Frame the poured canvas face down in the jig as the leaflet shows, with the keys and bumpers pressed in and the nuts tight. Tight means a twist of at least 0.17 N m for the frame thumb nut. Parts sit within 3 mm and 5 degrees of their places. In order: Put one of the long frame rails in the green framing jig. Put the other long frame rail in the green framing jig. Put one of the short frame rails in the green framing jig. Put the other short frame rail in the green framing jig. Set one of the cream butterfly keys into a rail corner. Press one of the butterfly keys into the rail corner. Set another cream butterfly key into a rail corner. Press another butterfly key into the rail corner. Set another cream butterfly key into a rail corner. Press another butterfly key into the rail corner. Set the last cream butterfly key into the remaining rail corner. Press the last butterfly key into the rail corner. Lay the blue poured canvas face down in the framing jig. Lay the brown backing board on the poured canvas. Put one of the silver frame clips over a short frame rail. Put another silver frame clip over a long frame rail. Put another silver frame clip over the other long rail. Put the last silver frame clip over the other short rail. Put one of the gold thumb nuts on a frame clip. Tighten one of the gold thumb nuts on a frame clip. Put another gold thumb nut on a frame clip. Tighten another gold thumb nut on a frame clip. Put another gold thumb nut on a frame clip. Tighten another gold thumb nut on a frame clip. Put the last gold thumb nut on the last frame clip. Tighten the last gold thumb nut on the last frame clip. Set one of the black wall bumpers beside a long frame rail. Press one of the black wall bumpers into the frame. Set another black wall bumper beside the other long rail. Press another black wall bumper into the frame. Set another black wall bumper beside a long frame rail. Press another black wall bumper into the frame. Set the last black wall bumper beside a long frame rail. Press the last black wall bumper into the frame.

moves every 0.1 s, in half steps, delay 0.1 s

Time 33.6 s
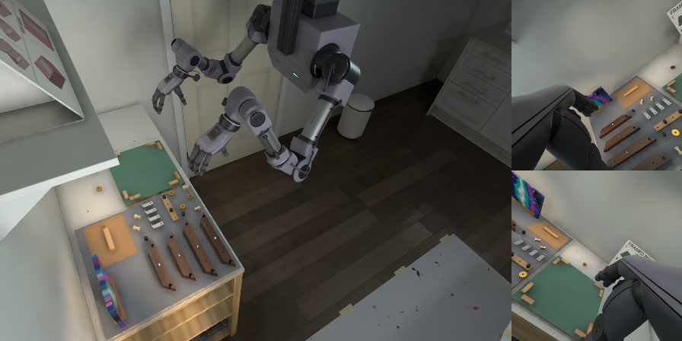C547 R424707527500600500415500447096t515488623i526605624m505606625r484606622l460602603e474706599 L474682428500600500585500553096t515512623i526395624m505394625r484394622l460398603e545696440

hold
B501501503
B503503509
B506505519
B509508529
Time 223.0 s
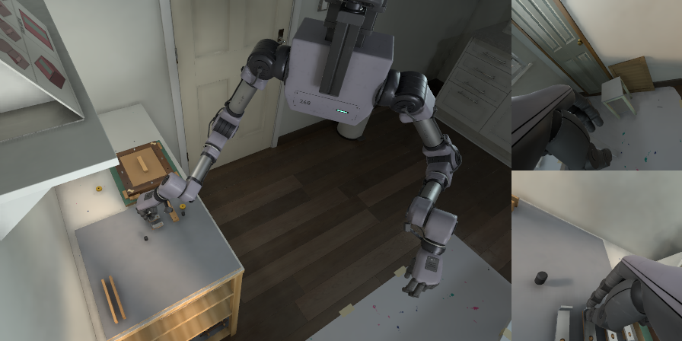C547 R410776433494600500400494494000t515538625i521552626m505544575r489540566l473537560e482707500 L635735357499600500531500595034t515477624i523429625m505429625r489460566l473462560e680690453

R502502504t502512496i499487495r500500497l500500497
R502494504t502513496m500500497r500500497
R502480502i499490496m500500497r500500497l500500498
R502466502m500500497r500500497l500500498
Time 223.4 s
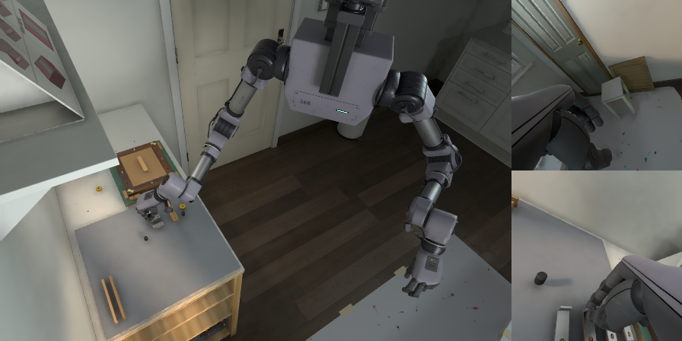C547 R410775433494600500400494494000t514538624i521549625m505544572r489540563l473537557e482707500 L635735357499600500531500595034t515477624i523429625m505429625r489460566l473462560e680690453

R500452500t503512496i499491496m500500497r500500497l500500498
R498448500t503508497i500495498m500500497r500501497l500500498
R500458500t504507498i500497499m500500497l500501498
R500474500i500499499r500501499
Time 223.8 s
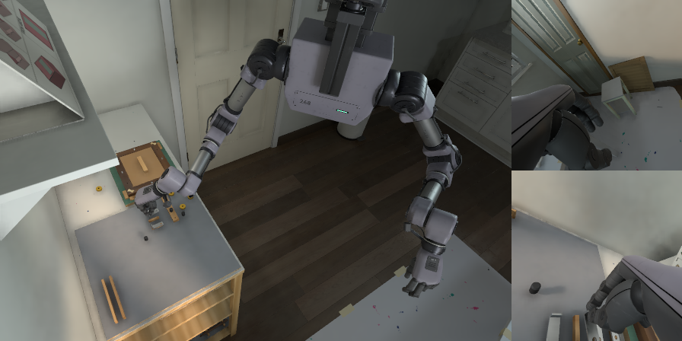C547 R410766433494600500400494494000t512537624i520547624m505544568r488541559l473538555e479705505 L635735357499600500531500595034t515477624i523429625m505429625r489460566l473462560e680690453

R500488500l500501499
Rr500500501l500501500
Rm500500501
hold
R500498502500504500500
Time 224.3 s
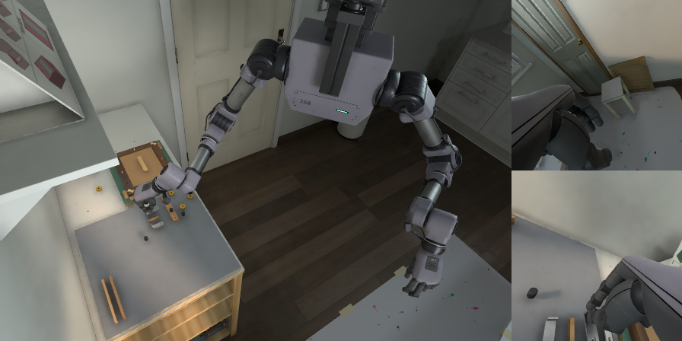C547 R410763433494600500400494494000t512537624i520548625m505544566r488541559l473539553e478704506 L635735357499600500531500595034t515477624i523429625m505429625r489460566l473462560e680690453

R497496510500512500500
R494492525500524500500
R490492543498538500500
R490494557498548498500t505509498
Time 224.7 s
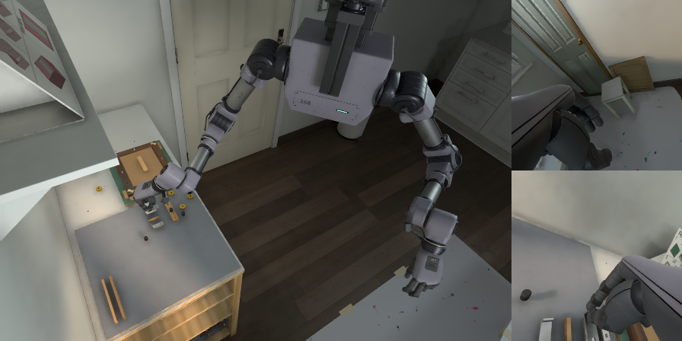C547 R409762436494600500400494503000t512537624i520548625m505544567r488541559l472539553e478704506 L635735357499600500531500595034t515477624i523429625m505429625r489460566l473462560e680690453

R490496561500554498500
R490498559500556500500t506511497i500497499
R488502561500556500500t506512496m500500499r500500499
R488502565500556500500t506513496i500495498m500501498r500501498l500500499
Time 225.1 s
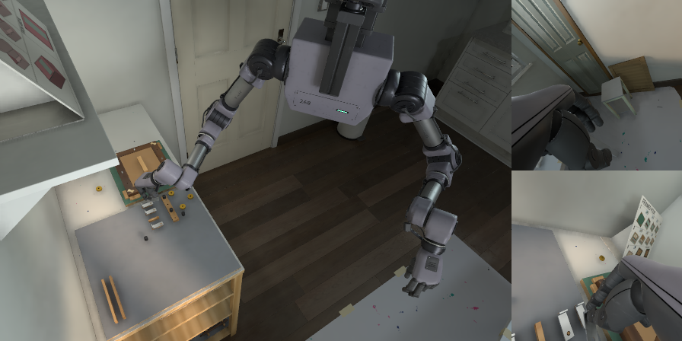C547 R407761449495600501409495541000t513537625i520548625m505544567r488541559l472539553e475702508 L635735357499600500531500595034t515477624i523429625m505429625r489460566l473462560e680690453

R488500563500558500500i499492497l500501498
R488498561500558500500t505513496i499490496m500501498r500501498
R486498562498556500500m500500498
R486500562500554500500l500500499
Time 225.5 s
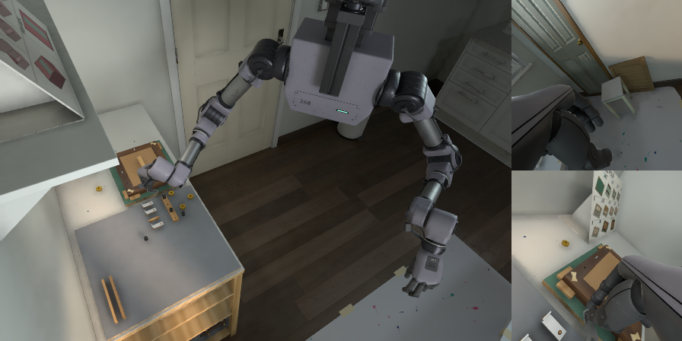C547 R405761462495600502434495575000t513539624i521549625m505545564r488543557l472540552e469698509 L635735357499600500531500595034t515477624i523429625m505429625r489460566l473462560e680690453

R486502564500558500500
R486504560500558500500
R486514562500554500500
R490524557500550500500
